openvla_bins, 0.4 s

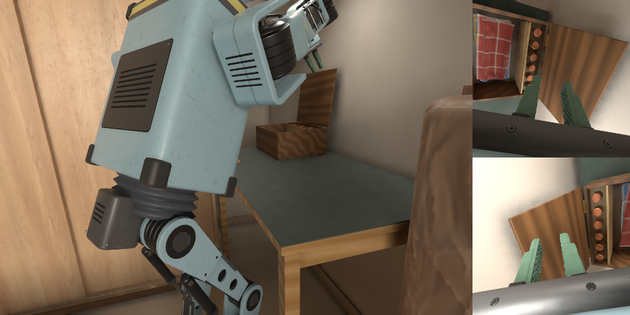R 353 -392 1086, 54 78 32, -80 59 -6, 26. L 218 -438 1241, 51 80 32, 83 -56 7, 29. Base. Camera 1073, -6 -97 -24

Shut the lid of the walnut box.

154 116 130 132 131 117 59 127 89 117 132 133 109 66 128 128 128
